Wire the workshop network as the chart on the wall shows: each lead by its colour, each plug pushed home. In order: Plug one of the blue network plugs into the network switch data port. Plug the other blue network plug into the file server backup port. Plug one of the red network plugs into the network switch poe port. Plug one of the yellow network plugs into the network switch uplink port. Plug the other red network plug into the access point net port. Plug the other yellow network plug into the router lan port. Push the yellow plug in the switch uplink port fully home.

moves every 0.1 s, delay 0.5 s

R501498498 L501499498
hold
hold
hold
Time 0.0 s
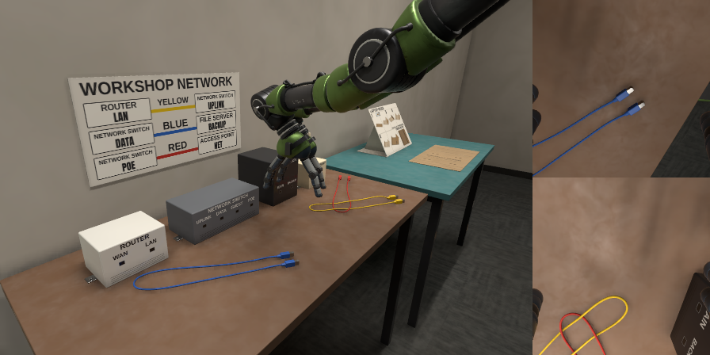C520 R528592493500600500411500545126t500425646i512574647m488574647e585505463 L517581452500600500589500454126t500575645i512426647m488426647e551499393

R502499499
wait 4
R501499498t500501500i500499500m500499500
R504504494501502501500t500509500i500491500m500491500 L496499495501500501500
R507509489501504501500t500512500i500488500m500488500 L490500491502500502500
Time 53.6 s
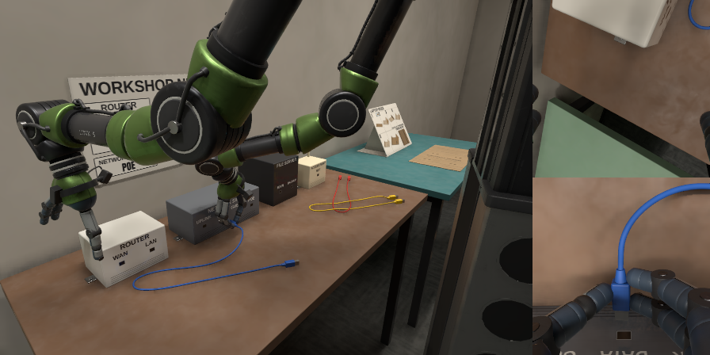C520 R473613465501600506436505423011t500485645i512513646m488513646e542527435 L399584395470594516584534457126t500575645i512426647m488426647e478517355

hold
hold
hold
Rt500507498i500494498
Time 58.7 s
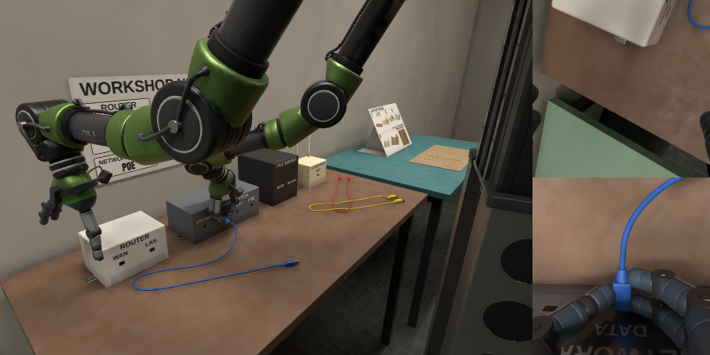C520 R469613469504600508437509423008t500487644i512513646m488512646e532523438 L399584395470594516584534457126t500575645i512426647m488426647e478517355

hold
hold
hold
R496499504
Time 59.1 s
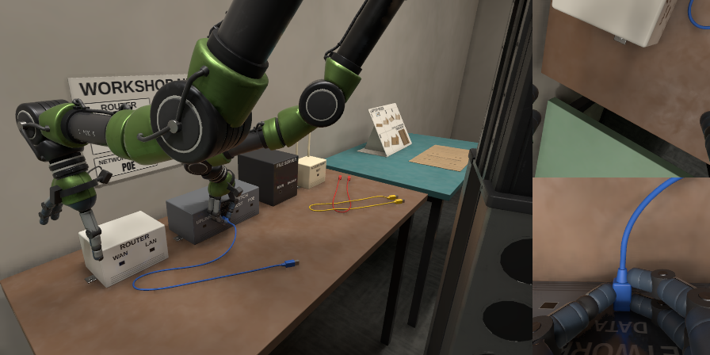C520 R468613470504600508438509422008t500488644i512513646m488512646e532522438 L399584395470594516584534457126t500575645i512426647m488426647e478517355

hold
R497499503
R498499502
R499499501
R500499501
hold
R500499501500500501500
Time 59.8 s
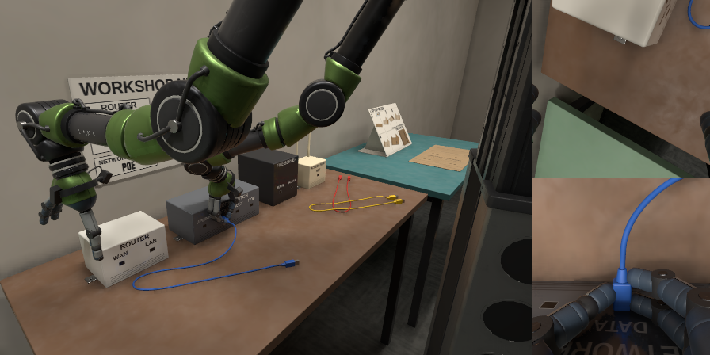C520 R468613470504600508438509422008t500488644i512513646m488512646e532522438 L399584395470594516584534457126t500575645i512426647m488426647e478517355

hold
hold
hold
R500499500
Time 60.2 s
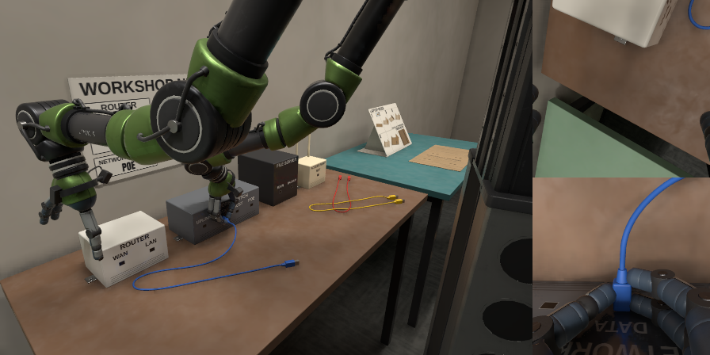C520 R468613470503600508438509422008t500488644i512513646m488512646e533523438 L399584395470594516584534457126t500575645i512426647m488426647e478517355

R501499500
R502499499
hold
R502499498
